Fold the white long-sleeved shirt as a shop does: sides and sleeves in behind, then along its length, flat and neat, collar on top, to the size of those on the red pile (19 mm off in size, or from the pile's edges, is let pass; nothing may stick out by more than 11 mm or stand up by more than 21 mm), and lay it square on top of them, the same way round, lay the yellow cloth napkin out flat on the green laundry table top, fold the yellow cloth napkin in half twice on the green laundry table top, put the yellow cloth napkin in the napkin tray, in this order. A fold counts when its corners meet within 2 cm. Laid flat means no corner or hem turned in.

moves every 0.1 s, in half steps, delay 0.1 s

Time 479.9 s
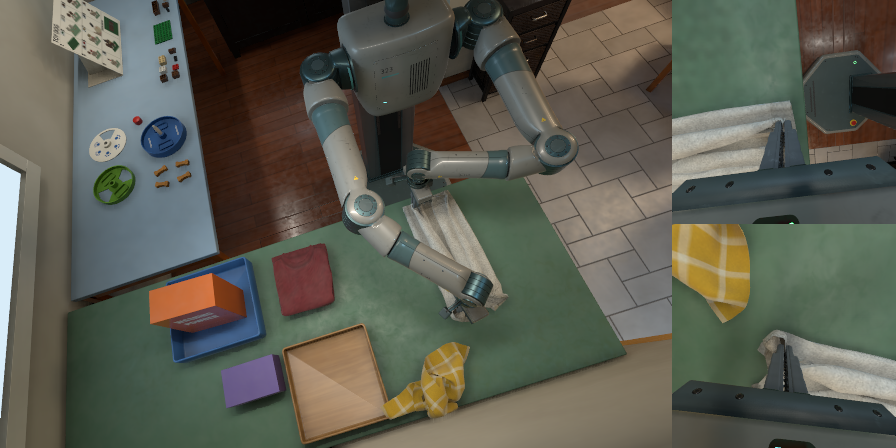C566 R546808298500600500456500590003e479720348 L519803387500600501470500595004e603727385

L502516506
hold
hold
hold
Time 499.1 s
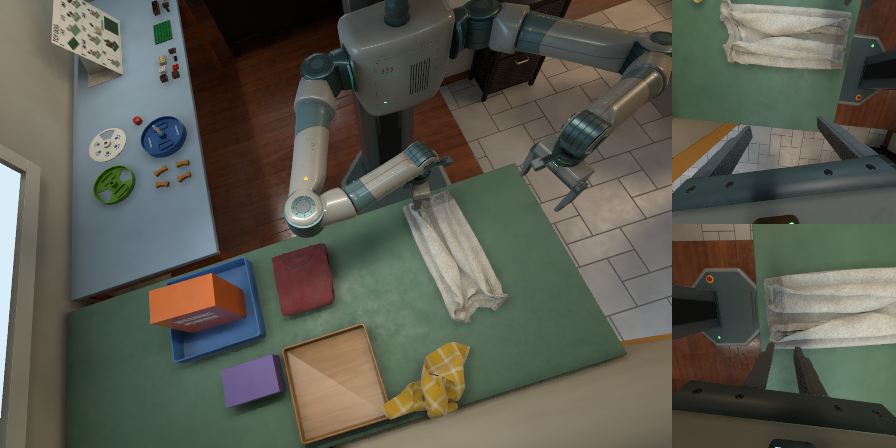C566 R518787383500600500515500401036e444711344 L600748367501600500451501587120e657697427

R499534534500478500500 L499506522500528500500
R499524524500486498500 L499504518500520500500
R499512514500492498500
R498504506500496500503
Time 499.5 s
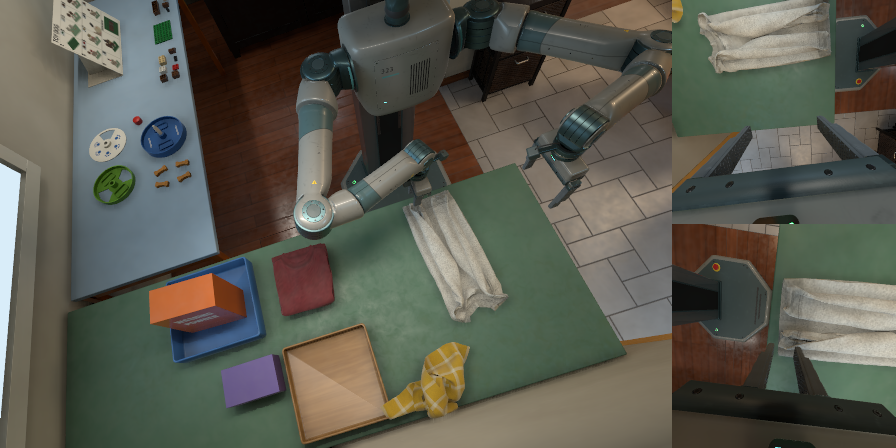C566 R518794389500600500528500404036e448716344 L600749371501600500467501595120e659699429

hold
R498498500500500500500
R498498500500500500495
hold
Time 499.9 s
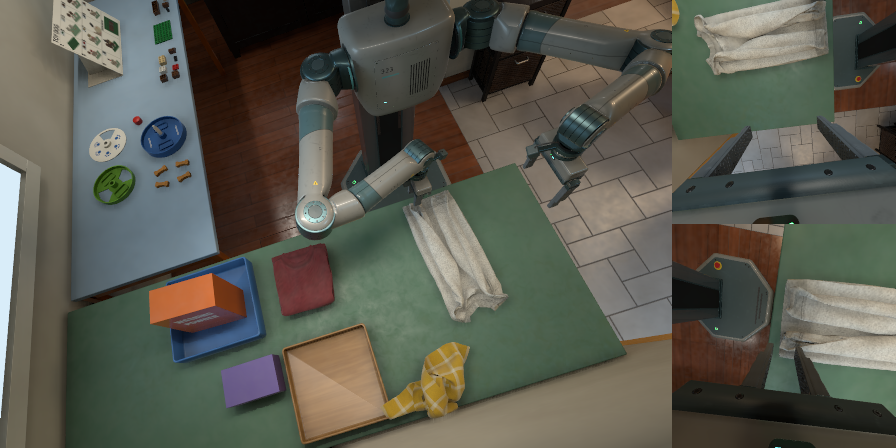C566 R518795390500600500530500405039e448717344 L600749371501600500469500595120e659699430

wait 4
L496498502
R498500502
hold
L496498502
hold
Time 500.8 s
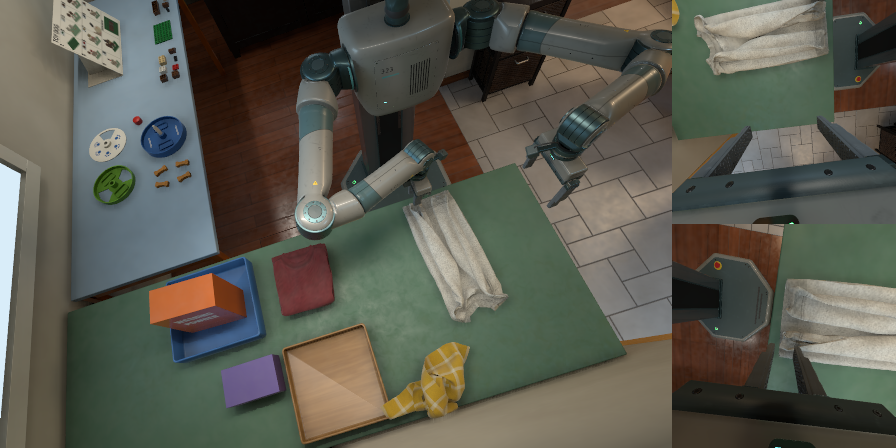C566 R518795390500600500530500405034e448717344 L600749371501600500469500595120e659699430

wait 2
R500496496500506500500
R502494490500512500500
R507488478500522498500
R511484466500530498500
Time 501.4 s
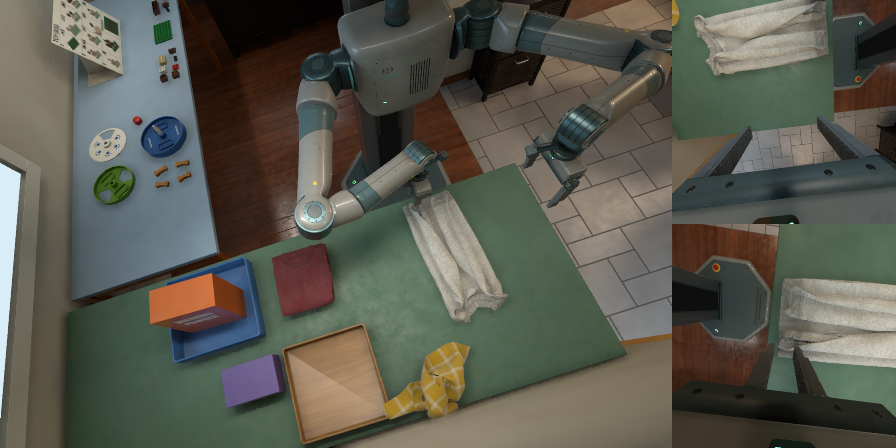C566 R518795389499600500526500403034e448717344 L600749371501600500469500595120e659699429

R514482460500536500500
R516484459500540500500
R520486457500542500500
R520486455500542500500
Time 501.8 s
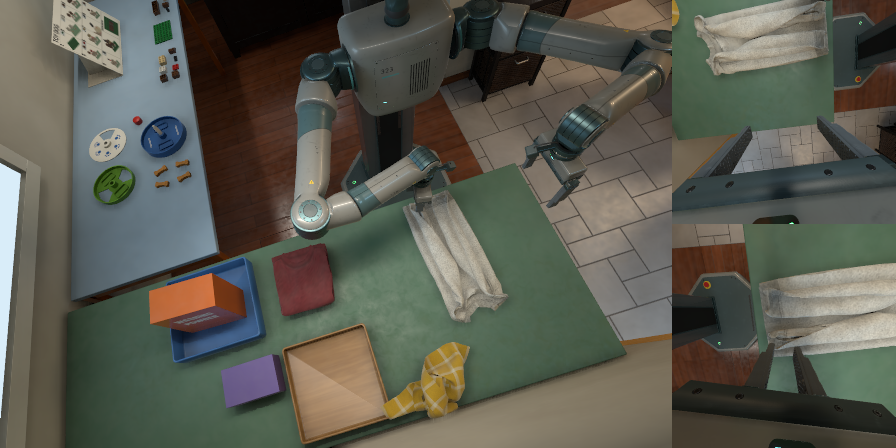C566 R521792382500600500504500400034e446715344 L600749371501600500469500595120e659699429

R520488455500542500500
R520488457500542500500
R519492461500542498500e504492500
R517494461498542498500
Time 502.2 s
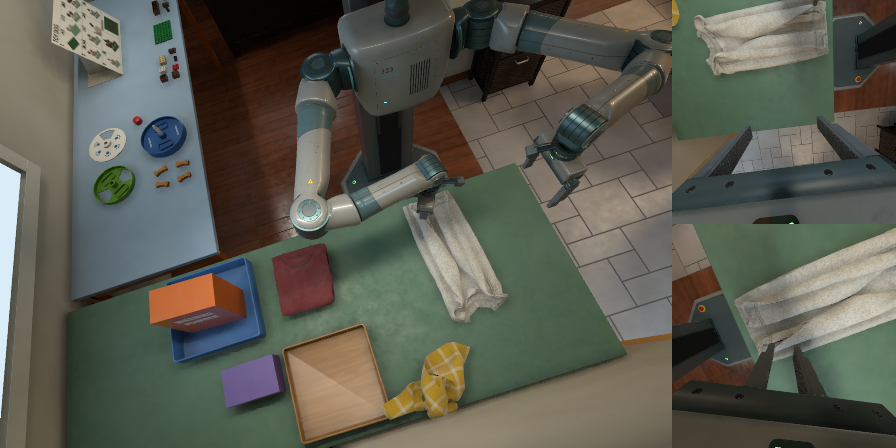C566 R525790374500600501478501402034e446714344 L600749371501600500469500595120e659699429

R517498461498542500500
R520498459500542500500
R522500457500540500500
R522500455500540500500
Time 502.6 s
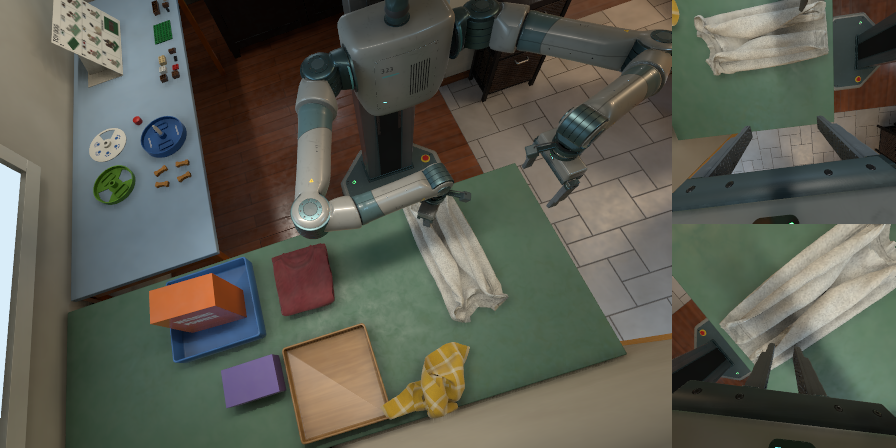C566 R528790366500600501454501411034e447713344 L600749371501600500469500595120e659699429

R520502457498542500500
R520502459498542500500
R520502459498542498500
R522504459500542498500
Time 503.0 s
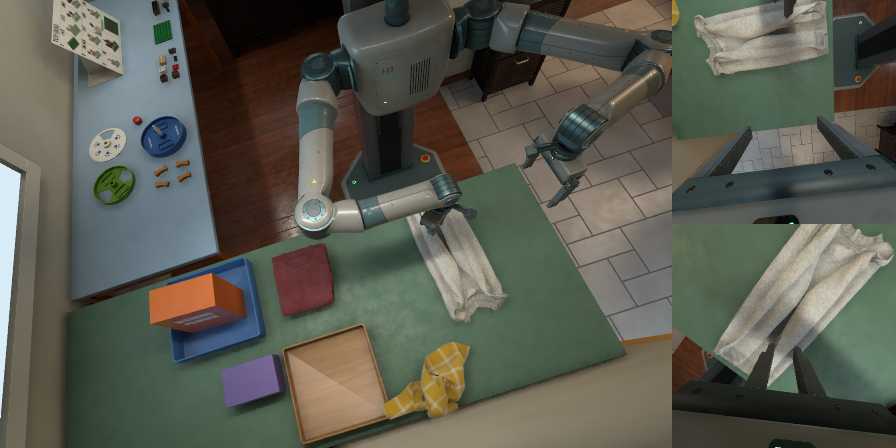C566 R532790359500600501434500425034e449714344 L600749371501600500469500595120e659699429

R524506459500542498500
R524508459500542500500
R521510461498540500500
R515510463498538500500
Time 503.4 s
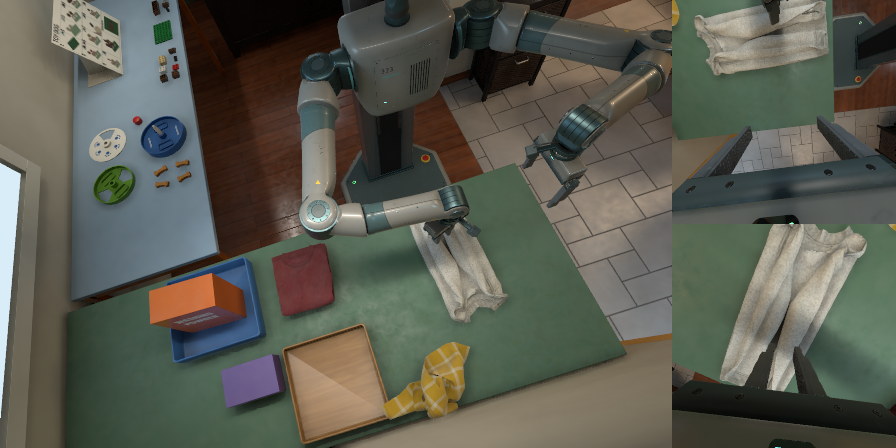C566 R537792351500600501417501444034e452716344 L600749371501600500469500595120e659699429

R511508470498530500500
R507504480500520500500
R502502490500512500500
hold
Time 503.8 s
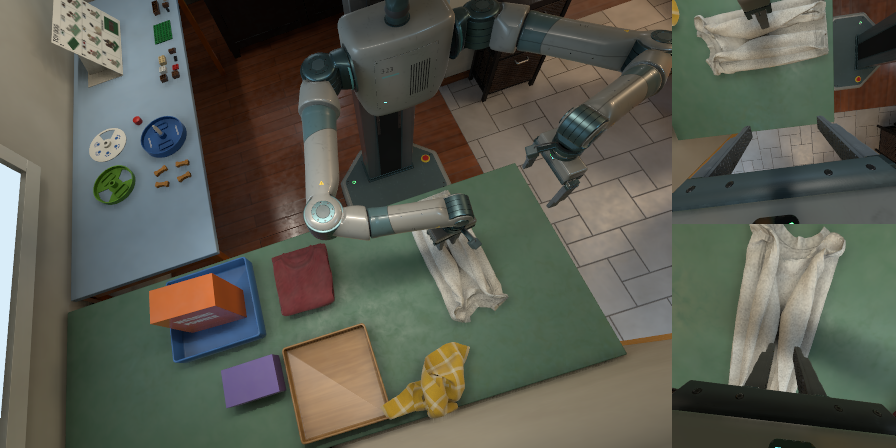C566 R539793346500600501409500459034e454717344 L600749371501600500469500595120e659699429

hold
hold
R498506502
R498516504
R500532504498498498500e504516502
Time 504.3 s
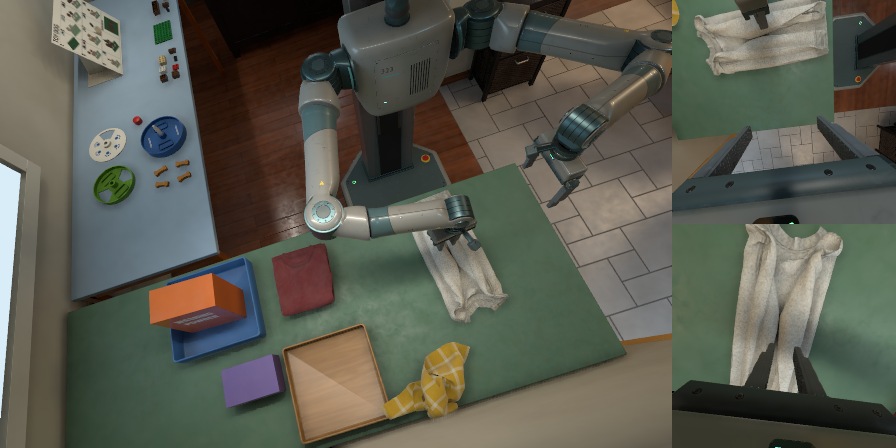C566 R539794346500600501408500461034e454718344 L600749371501600500469500595120e659699429

R502544504
R502552504
R502552502
R502544502498500500500
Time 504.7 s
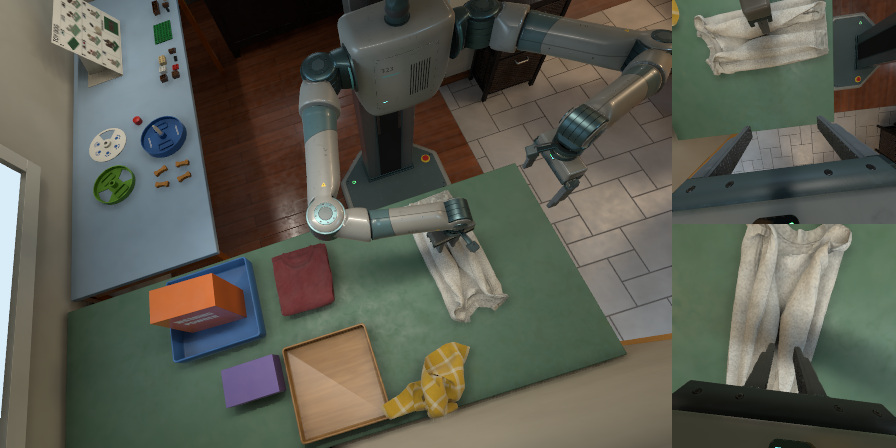C566 R539801346501600500408501460034e455721345 L600749371501600500469500595120e659699429

R500532502
R498518504
hold
R498500502
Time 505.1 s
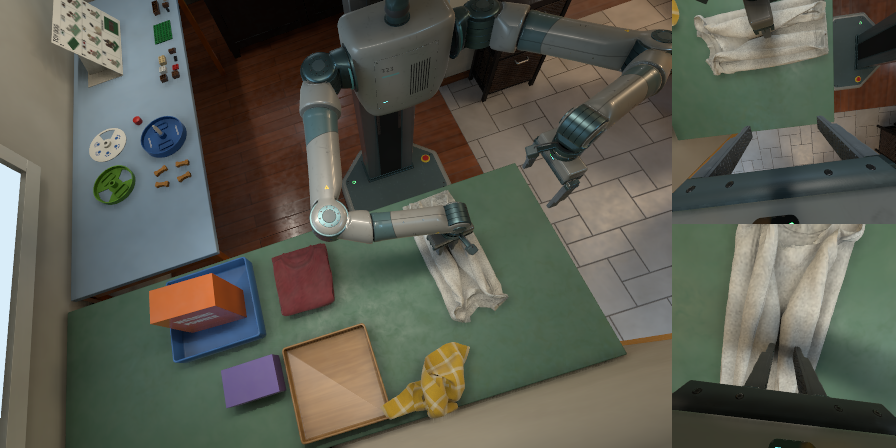C566 R540807346500600499408500460034e456725346 L600749371501600500469500595120e659699429

hold
hold
R498498500500500500492
R498500500500500500490
hold
